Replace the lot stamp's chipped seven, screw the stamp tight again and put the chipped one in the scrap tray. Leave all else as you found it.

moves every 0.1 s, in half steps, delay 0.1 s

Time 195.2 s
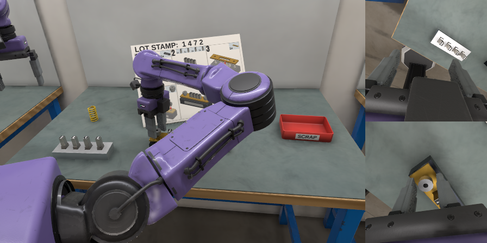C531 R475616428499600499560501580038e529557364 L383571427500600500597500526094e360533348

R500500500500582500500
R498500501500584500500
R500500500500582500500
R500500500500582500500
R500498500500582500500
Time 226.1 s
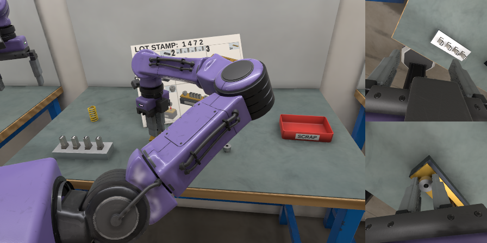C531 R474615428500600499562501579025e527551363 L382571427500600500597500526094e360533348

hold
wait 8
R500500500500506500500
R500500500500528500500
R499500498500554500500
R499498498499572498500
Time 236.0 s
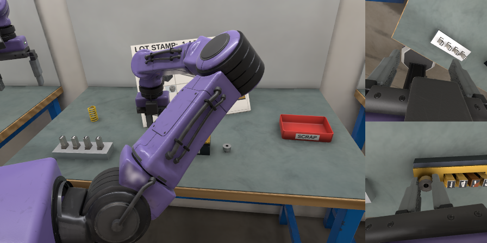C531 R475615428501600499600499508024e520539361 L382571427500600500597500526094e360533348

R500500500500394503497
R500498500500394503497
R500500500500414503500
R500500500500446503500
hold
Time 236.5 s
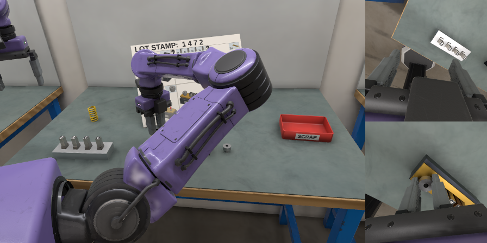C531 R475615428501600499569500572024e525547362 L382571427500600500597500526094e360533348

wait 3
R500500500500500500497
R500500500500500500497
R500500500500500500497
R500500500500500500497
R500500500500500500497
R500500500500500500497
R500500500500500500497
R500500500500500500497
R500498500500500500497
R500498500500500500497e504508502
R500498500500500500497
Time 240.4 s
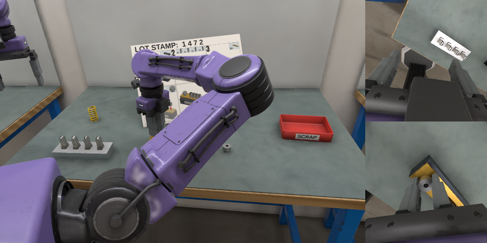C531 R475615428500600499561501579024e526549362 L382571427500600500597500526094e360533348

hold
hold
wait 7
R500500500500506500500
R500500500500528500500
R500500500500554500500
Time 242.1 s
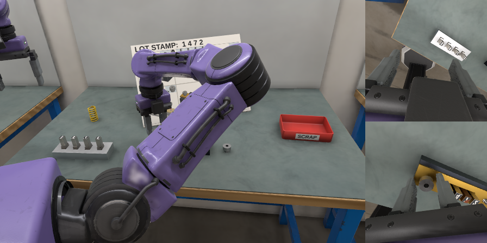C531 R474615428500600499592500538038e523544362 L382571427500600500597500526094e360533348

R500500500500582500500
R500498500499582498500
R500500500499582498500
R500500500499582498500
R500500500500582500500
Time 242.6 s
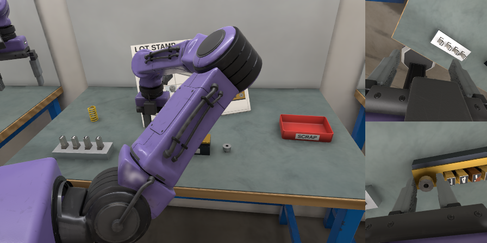C531 R475615428500600498598499481038e518537360 L382571427500600500597500526094e360533348

R500498500500582500500
R500498500499582498500
R500498500499582498500
R500500500500582497500
R499500498500582497500
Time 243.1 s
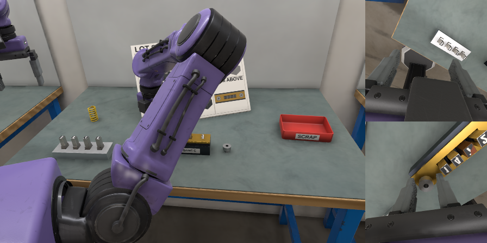C531 R475615428500600498572499430038e511530359 L383571427500600500597500526094e360533348

R499500498500582497500
R499498498500582500500
R500498500500582500500
R500500500500582500500
R500500500499582498500
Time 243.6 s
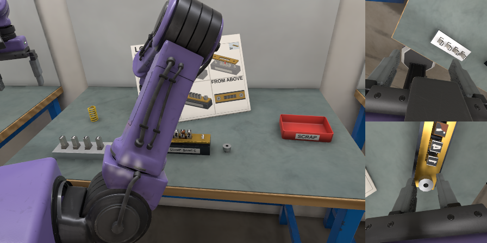C531 R475615427499600498522498402038e502523358 L382571427500600500597500526094e360533348

R500500500499582498500
R500500500499582498500
R500500500500582500500
R500500500500582500500
R500500500500576500500
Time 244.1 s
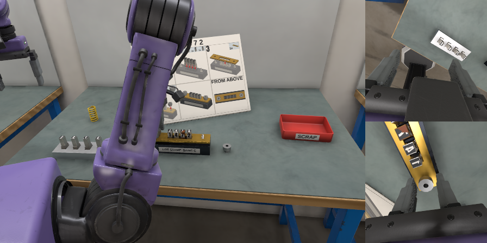C531 R475615427499600498464498407038e492519357 L382571427500600500597500526094e360533348

R500498500499554498500
hold
hold
hold
hold
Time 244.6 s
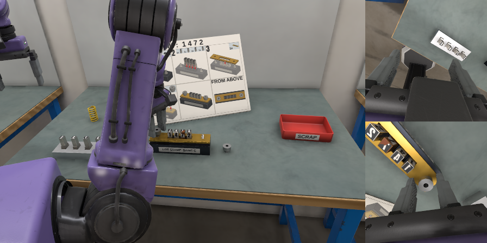C531 R475615427499600498439498421038e486517357 L382571427500600500597500526094e360533348

R499500498
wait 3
R500500500500500500497
R500500500500500500497
R500500500500500500497
hold
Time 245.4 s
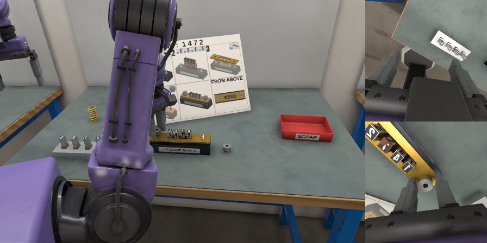C531 R475615427499600498439498421035e486517357 L383571427500600500597500526094e360533348

R500500500500500500497
hold
R500500500502500499497
hold
R500500500500500500497
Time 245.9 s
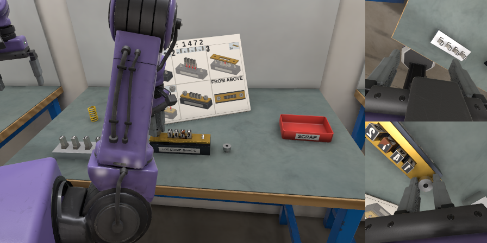C531 R475615427499600498439498421026e486517357 L383571427500600500597500526094e360533348

hold
R499498498500500500497
hold
R499498498500500500497
R499498498500500500497
R499498498500500500497
R499498498500500500497
R499498498500500500497
R499498498500500500497
R499498498500500500497
R499498498500500500497
R499498498500500500497
R499498498500500500497
R499498498500500500497
R499498498500500500497
R499498498500500500497
R499498498500500500497
R499498498500500500497
R499498498500500500497
R499498498500500500497
R499498498500500500497
R499498498500500500497
R499498498500500500497
R499498498500500500497
R499498498500500500497
R499498498498480501497
R499498498498448501497
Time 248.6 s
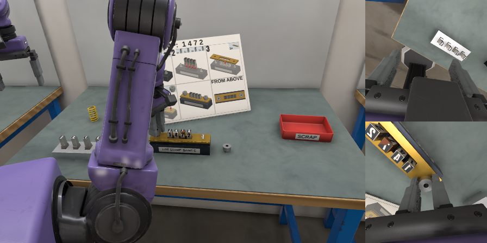C531 R475615428499600498439498421024e486517357 L383571427500600500597500526094e360533348

R499498498500418503497
R500498497501400502500
R500498497500394503500
R500498497500394503500
R502498499500394503500
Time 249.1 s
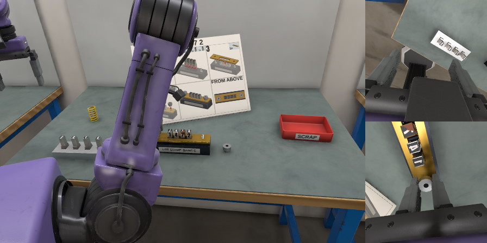C531 R475615428500600498485498401024e494519357 L382571427500600500597500526094e360533348

R502498499500394503500
R502498499500394503500
R502498499500394503500
R502498499501394502500
R500500500501394502500
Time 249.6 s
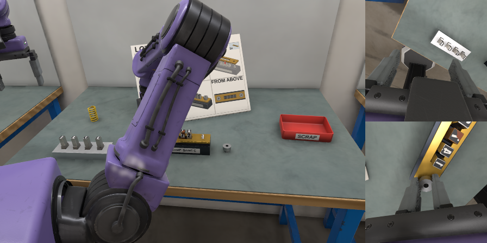C531 R475615428500600498557498418024e506526358 L382571427500600500597500526094e360533348

R500500500501394502500
R500500500500394503500
R500500500500394503500
R502500499500394503500
R502500499501394502500
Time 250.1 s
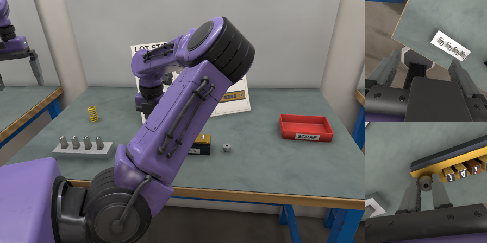C531 R475615428501600498598499478024e515534360 L382571427500600500597500526094e360533348

R502500499501394502500
R500500500500394503500
R500500500500394503500
R500500500500394503500
R500498500500414503500
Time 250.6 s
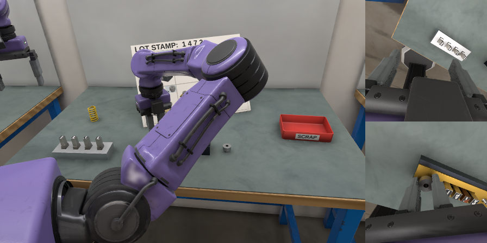C531 R475615428501600499586500550024e522542361 L382571427500600500597500526094e360533348

R500500500500446503500
hold
hold
hold
hold
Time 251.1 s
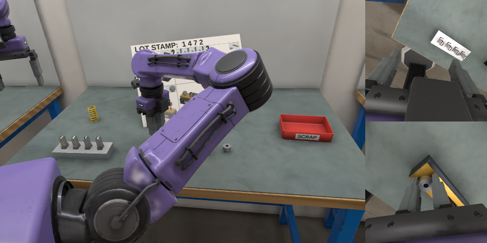C531 R475615427500600499561501579024e525546362 L383571427500600500597500526094e360533348

R500500500500500500497
R500500500500500500497
R500498500500500500497e504506502
R500498500500500500497
R500498500500500500497e507512502
R500496500500500500497
R500496500500500500497
R500500500500500500497
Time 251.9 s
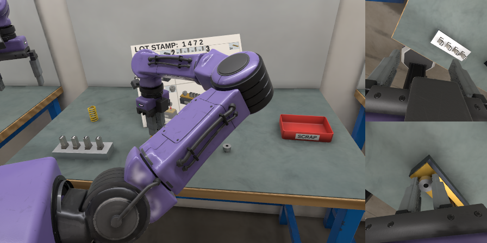C531 R475615427500600499561501579024e525548362 L383571427500600500597500526094e360533348

hold
hold
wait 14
R500500500500500500515
R500500500500500500514
hold
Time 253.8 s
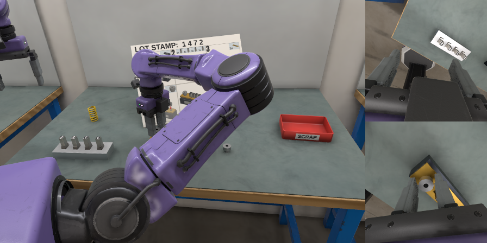C531 R475615428500600499561501579039e525548362 L382571427500600500597500526094e360533348

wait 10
Re504510502
hold
R500498500
Re506512501
hold
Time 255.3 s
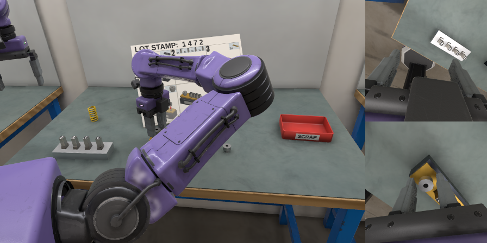C531 R475615428500600499561501579038e526549362 L382571427500600500597500526094e360533348

hold
hold
hold
R499500498500504500500
R499500498500526500500
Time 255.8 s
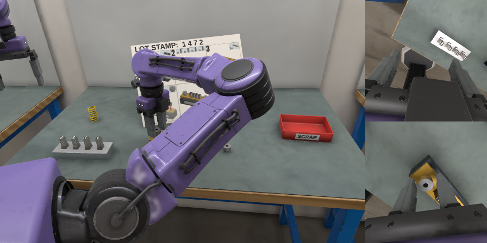C531 R475615428500600499561501579038e526551363 L383571427500600500597500526094e360533348

R499500498500550500500
R500498500499570498500
R500498500499580498500
R500498500499582498500
R500500500502582499500
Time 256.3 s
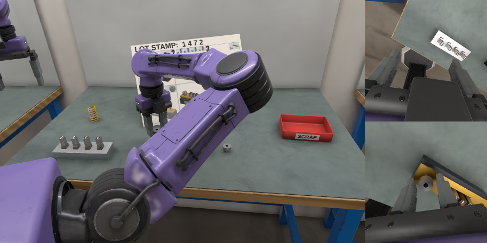C531 R475615428500600498586500550038e525547362 L383571427500600500597500526094e360533348

R500500500500582497500
R500500500500582497500
R500500500499582498500
R500498500500582500500
R500498500500582500500
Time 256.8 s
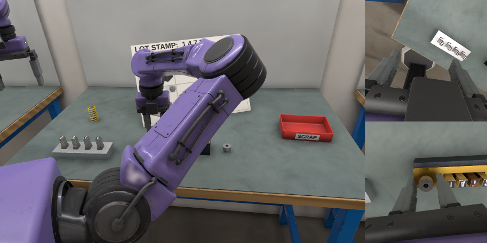C531 R475615428501600498600499495038e520540361 L382571427500600500597500526094e360533348

R500498500500582500500
R500500500499582498500
R500500500499582498500
R499500498500582497500
R499498498500582497500
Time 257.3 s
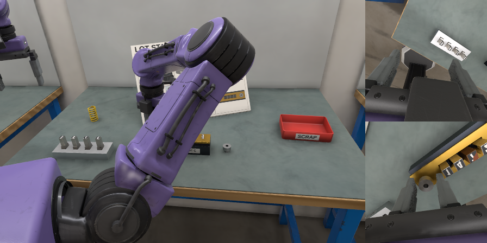C531 R475615428500600498580499441038e515533360 L382571427500600500597500526094e360533348

R499498498500582497500
R498500501500584500500
R498500501500582500500
R500500500500582500500
R500500500499582498500
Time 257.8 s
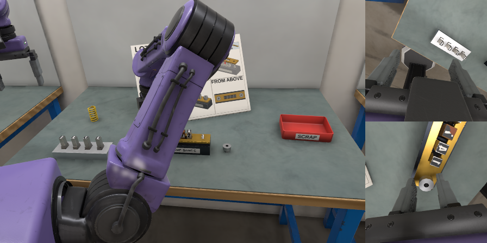C531 R475615428499600498534498406038e506526358 L382571427500600500597500526094e360533348

R500500500499582498500
R500498500499582498500
R500500500499582498500
R500500500502582499500
R500500500502582499500
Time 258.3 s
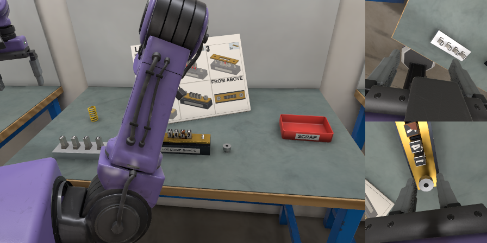C531 R475615428499600498477497403038e497521358 L382571427500600500597500526094e360533348

R500498500500578500500
R500498500499556498500
hold
R500500500500512500500
hold
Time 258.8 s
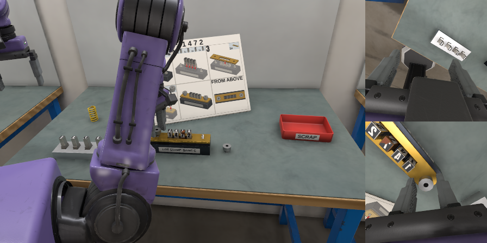C531 R475615428499600498440498420038e489518357 L382571427500600500597500526094e360533348

R500500497
hold
hold
hold
R500500500500500500497
hold
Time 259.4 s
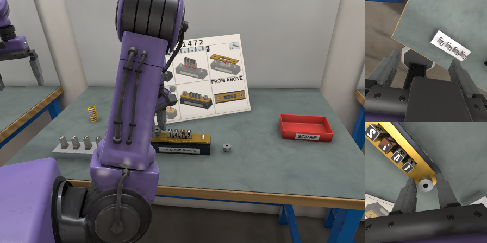C531 R475615427499600498439498421038e489517357 L382571427500600500597500526094e360533348

R500500500500500500497
hold
R500500500500498500497
hold
R500498500500500500497
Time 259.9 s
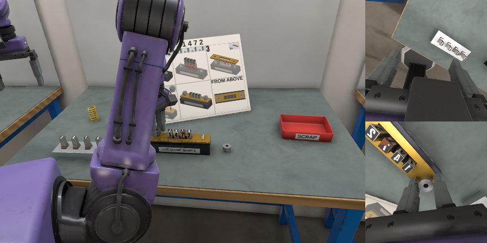C531 R475615427499600498439498421029e489517357 L382571427500600500597500526094e360533348

hold
R500498500500500500497
hold
R499500498500500500497
hold
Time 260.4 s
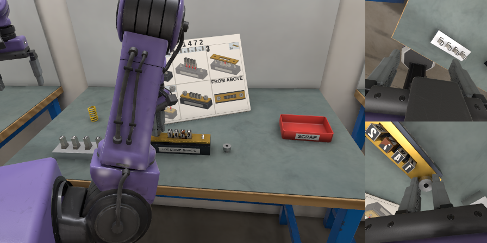C531 R475615427499600498439498421024e489517357 L383571427500600500597500526094e360533348

R499500498500500500497
R499500498500500500497
R499500498500500500497
R500500500500500500497
R500500500500500500497
R500500500500500500497
R500500500500500500497
R500500500500500500497
R500500500500500500497
R500500500500500500497
R500500500500500500497
R500500500500500500497
R500500500500500500497
R500500500500500500497
R500500500500500500497
R500500500500500500497
R500500500500500500497
R500500500500500500497
R500500500500500500497
R500500500500500500497
R500500500500500500497
R500500500500500500497
R500500500500482500497
R500500500500450500497
R500500500500420500497
R500500500500402500500
R500500500500396503500
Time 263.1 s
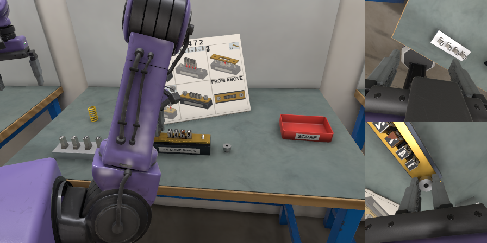C531 R475615427499600498457498410024e492519357 L382571427500600500597500526094e360533348

R500500500500394503500
R500500500501394502497
R500500500501394502497
R500500500501394502497
R500500500501394502497
